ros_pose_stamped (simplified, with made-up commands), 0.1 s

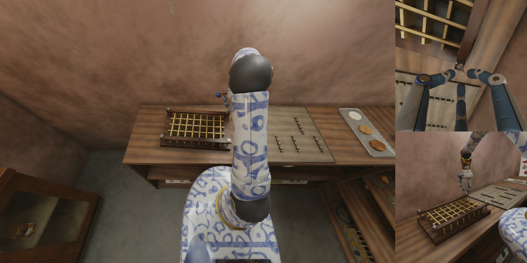R 566 -40 123, 0 0 -100, 96 -28 0, 27, tips 0 -21 147, 19 10 146, -18 11 146. Base. Head 0 57. Camera 10 151 729, 54 0 -84, 0 -100 0
pose: {position: {x: 0.5660, y: -0.0399, z: 0.1231}, orientation: {x: -0.801, y: -0.598, z: -0.003, w: 0.000}}
gripper: {position: 0.0267}
thumb: {thumb_x: 0.0000, thumb_y: -0.0213, thumb_z: 0.1465}
index: {index_x: 0.0188, index_y: 0.0102, index_z: 0.1461}
middle: {middle_x: -0.0183, middle_y: 0.0106, middle_z: 0.1464}
base: {forward: 0.0000, left: 0.0000, turn_left: 0.000}
head: {pan: 0.002, tilt: 0.999}

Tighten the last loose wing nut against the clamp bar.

pose: {position: {x: 0.5660, y: -0.0399, z: 0.1218}, orientation: {x: -0.802, y: -0.597, z: -0.002, w: -0.001}}
gripper: {position: 0.0265}
thumb: {thumb_x: 0.0000, thumb_y: -0.0216, thumb_z: 0.1466}
index: {index_x: 0.0189, index_y: 0.0104, index_z: 0.1461}
middle: {middle_x: -0.0185, middle_y: 0.0106, middle_z: 0.1464}
base: {forward: 0.0000, left: -0.0001, turn_left: 0.000}
head: {pan: 0.003, tilt: 0.999}
